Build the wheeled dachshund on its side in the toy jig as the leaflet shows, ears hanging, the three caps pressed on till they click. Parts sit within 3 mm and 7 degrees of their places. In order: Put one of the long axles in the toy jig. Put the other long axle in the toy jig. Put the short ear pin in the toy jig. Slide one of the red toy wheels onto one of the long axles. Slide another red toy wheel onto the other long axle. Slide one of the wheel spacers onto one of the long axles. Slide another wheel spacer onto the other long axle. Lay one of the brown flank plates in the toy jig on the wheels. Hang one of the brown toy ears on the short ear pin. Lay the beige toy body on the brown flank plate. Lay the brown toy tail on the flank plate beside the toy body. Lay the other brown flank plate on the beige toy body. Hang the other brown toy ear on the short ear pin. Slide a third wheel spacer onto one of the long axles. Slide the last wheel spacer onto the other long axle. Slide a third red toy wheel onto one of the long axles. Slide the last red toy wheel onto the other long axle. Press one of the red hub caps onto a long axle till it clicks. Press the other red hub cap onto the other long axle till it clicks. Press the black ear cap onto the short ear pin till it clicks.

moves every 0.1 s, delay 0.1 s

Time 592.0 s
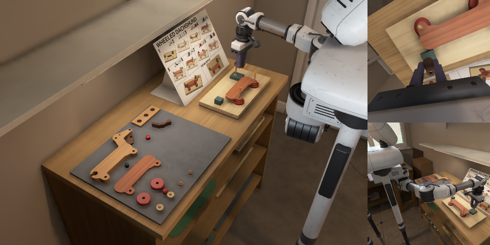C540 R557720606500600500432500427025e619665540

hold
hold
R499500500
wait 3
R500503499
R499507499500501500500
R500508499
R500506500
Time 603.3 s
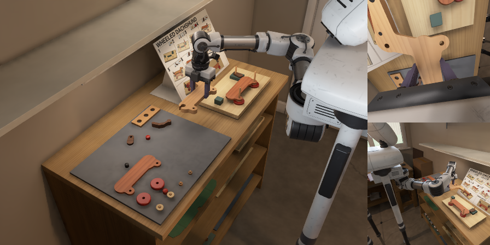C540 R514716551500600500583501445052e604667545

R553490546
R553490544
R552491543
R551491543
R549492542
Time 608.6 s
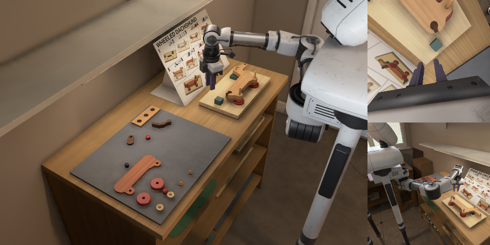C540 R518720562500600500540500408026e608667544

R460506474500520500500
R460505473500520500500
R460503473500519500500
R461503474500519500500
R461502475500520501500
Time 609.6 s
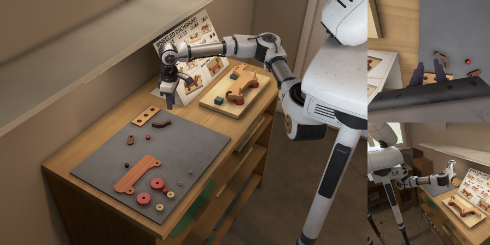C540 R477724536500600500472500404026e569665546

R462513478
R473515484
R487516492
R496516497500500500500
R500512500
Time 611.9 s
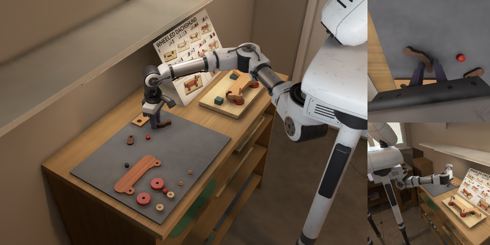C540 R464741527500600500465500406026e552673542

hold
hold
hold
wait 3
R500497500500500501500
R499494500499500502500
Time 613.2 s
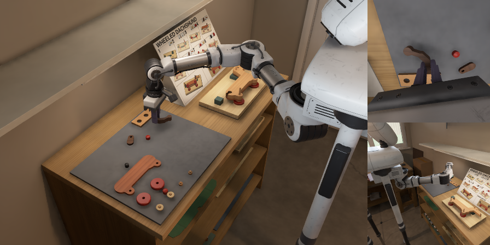C540 R466732528496600497464496407012e558669544

R550479528498499502500e557497513
R557483532498499502500
R558485532498499501500
R558484532498499501500
R558481532498499501500
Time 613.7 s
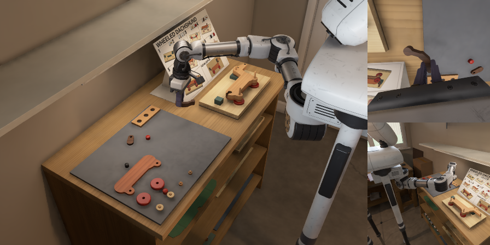C540 R491723541493600494466492406012e583668548

R558482531498499501500
R557486529498499501500
R554490528498499501500
R548494525499500501500
R536503519
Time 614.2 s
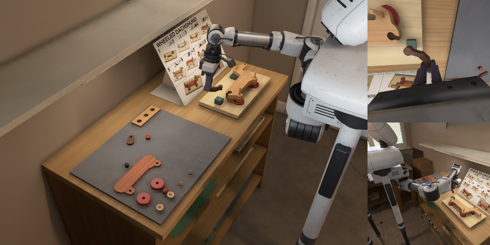C540 R519716556490599491468488406012e612667543

R524513512500500500500
R511517507
R504516503
R500510501
R500506501
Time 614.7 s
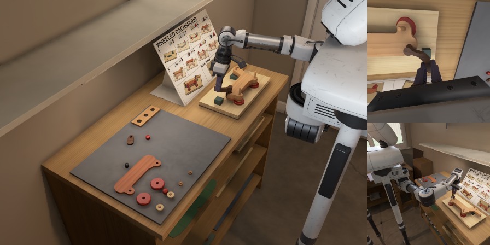C540 R528722560489599491468488406012e621671540

hold
hold
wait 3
R500502500
R500504500499501500500
R500505500
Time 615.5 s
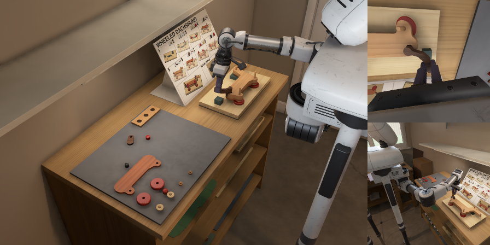C540 R528723561489599491467488406012e621672541

R500505500
R501503501
R502502502
R502502502501500499500
R501503501502500498500
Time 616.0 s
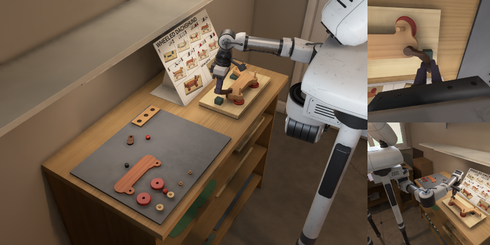C540 R529725561490599491467488407012e621673541

R499504500503500496500
R499505499505500495500
R499506499506500494500
R500507499506500494500
R500508500503500495500
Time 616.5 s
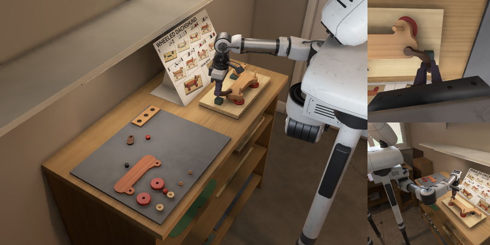C540 R528728561498600499466498406012e618669542

R500508499501500498500
R500507499
R500505499
hold
hold
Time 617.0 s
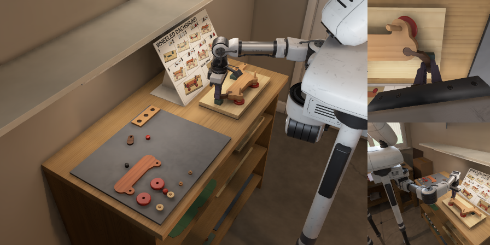C540 R528731561500600500466500406012e617670542

R500500500
hold
hold
R500500500500500500514
R500500500500500500510
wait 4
R500497500
R499491500
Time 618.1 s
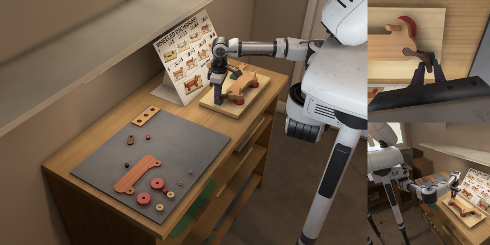C540 R528731561500600500466500406022e617670542

R499481500
R498471499
R494467492500499500500
R485471479500498500500
R475482467500494500500
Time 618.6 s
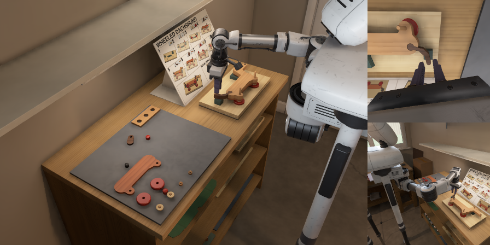C540 R527719559500600500467500406022e614663542

R468495460500488500500e472499508
R465503458500483500540
R465506458500481500540
R466505460500480500540
R467505460500480500540
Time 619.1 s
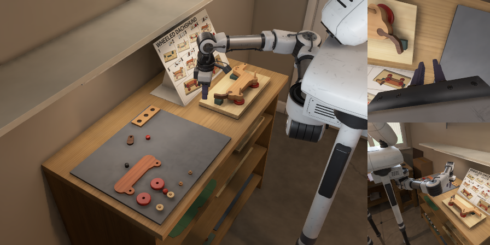C540 R510717539500600500491500400022e598663546

R467506459500480500540
R466507457499480500527
R465507455499480500500
R464506454500480501500
R465505455500481501500
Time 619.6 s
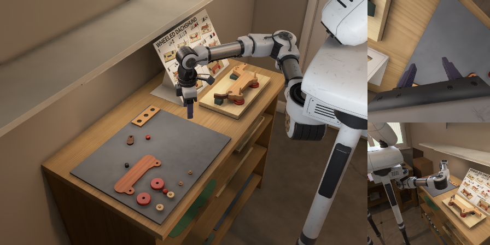C540 R493720517501600500526500403066e575664546

R466505457500481501500
R466506457500480500500
R466507456500480500500
R466507455500480500500
R467506455499480501500
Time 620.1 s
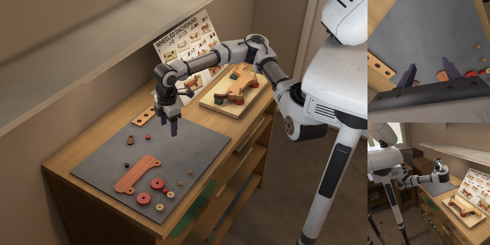C540 R475723495501600500557500418066e550665540

R467504455499480501500
R466503457500481501500e455508474
R465503457500483500500
R465504455500487500500
R469507459500492501500
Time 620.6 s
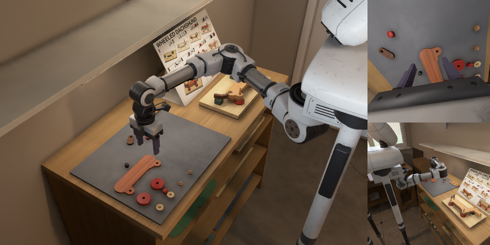C540 R457725473501600500581499441066e527668526

R476513469
R485517482
R493518492
R498515497
R500509499
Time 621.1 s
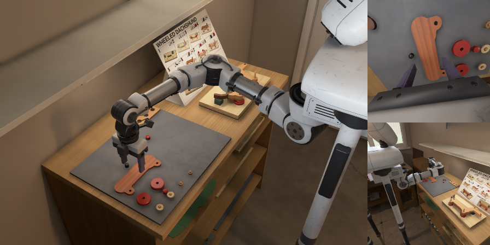C540 R449732461500600500583500445066e519671519

R500505499
R500502500
hold
hold
R500503500
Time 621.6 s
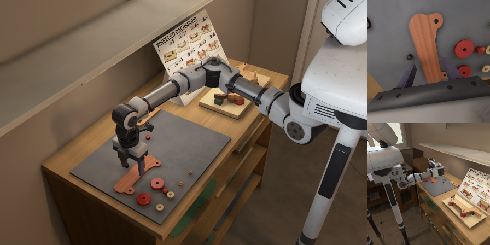C540 R448734461500600500583500445066e518673519

R500507499
R501511499
R501512500
R501512501
R500510501
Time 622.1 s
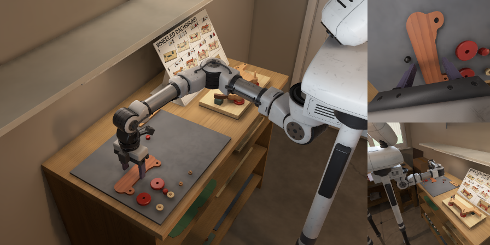C540 R449739461500600500583500445066e518675519

R500507500
R499505500
hold
hold
hold
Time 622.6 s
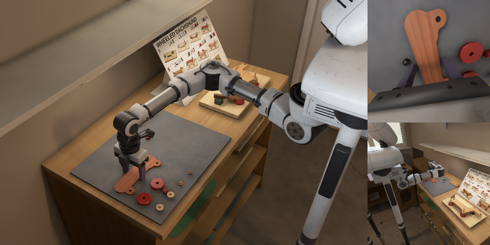C540 R449741461500600500583500445066e518676519

R500500500500500500475
hold
hold
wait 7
R500497500
R500494499
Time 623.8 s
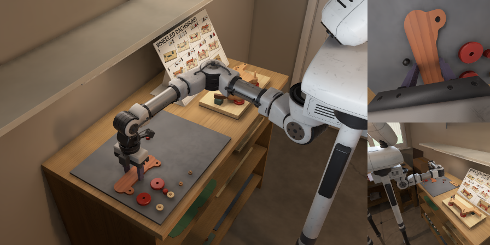C540 R449742461500600500583500445051e518676519

R500488499
R501484500
R506478507
R514476516
R526479530
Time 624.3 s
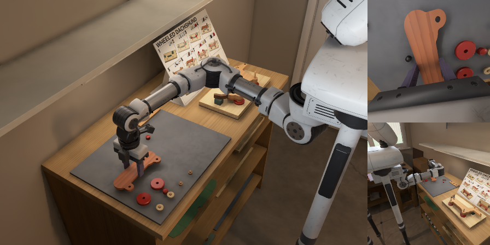C540 R450734463499600500583501445051e521672521

R536484542
R543489550
R545491552
R546490553e559499533
R546489554
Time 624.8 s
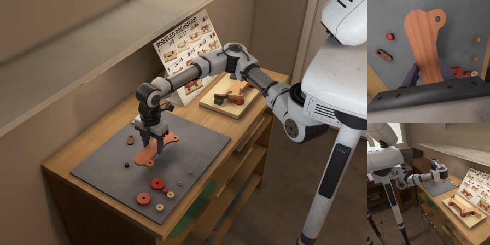C540 R467727482499600500583501445051e541668536

R546489553
R546489551
R544489550
R542490551
R541491550
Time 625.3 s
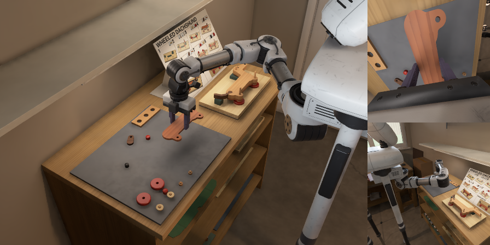C540 R492721510499600500583501445051e579667547

R541492549
R542491549
R544491550
R544491550
R543493549
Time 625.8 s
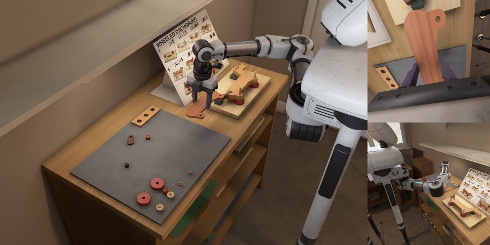C540 R514717535499600500583500445051e607668545

R544493549
R546492550
R547490551500499499500
R546490552e530486484
R540492549
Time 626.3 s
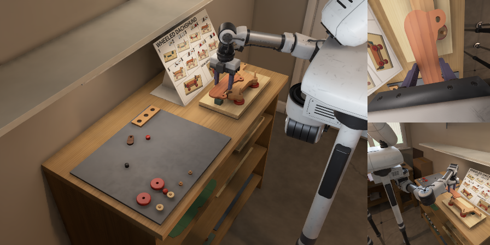C540 R535713558500600500584500445051e623669539

R534494544
R526500534
R519505525
R510510513
R504511504
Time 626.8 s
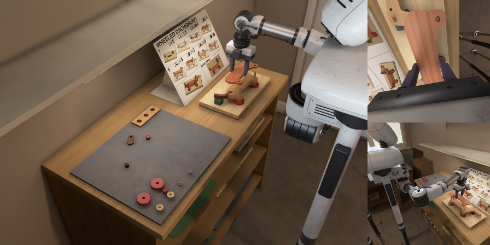C540 R552712578500600499584499445051e630667535

R501509500
R501505500
hold
hold
hold
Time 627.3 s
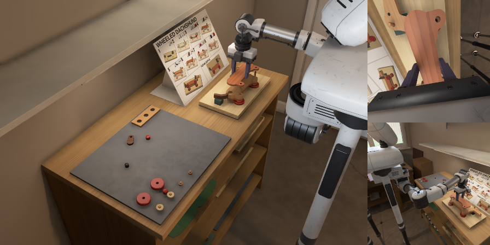C540 R553715579500600500584500445051e631669535

R500504500
R500508501500501500500
R500510501
R499508501
R499507500
R500509500
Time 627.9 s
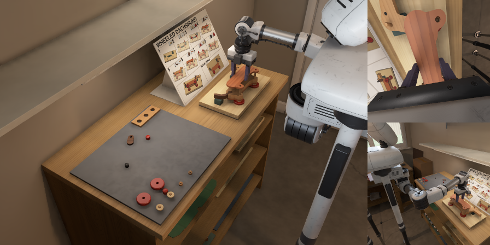C540 R553719579500600500583500445051e631670535

R500515500
R500520500
R500516499
R500509500
hold
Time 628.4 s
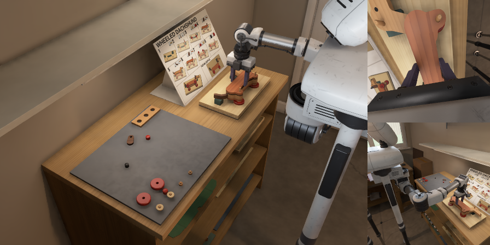C540 R553726579500600500583499445051e631674535

hold
hold
R500500499500500500514
R500500499500500500512
hold
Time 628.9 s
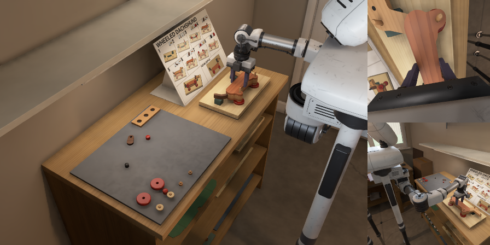C540 R553727579500600500583500445051e632674535

hold
hold
hold
R499497501
R499491501
R498482500
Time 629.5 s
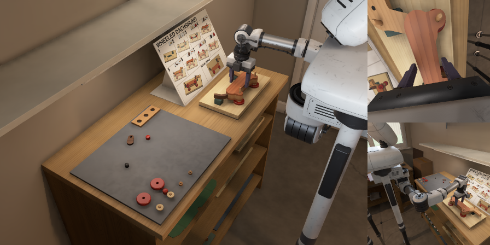C540 R552726579500600500583500445063e631673536

R496473497
R485473490500503500500
R470480479500509500500
R458491471500518500478
R453500468500528500500
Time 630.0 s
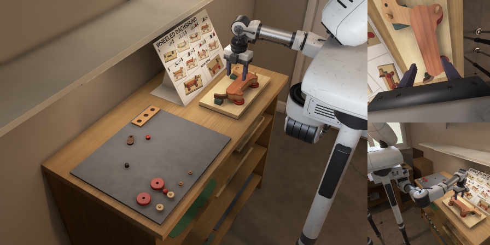C540 R544715573500600500579500438063e625667538

R451505468500535500500
R451507467500538500500
R451507466500538501500
R453507465500538501500
R454506466500538501500
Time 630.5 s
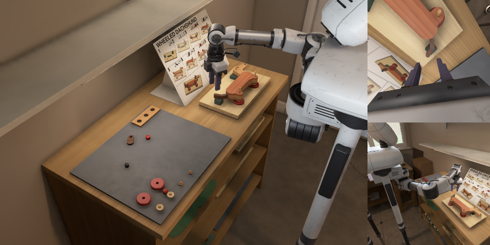C540 R519718557500600500529500404041e607663544

R455506466500538500500
R454505467500538500500
R453505468500538500500
R452505468500538501500
R453506467500538501500
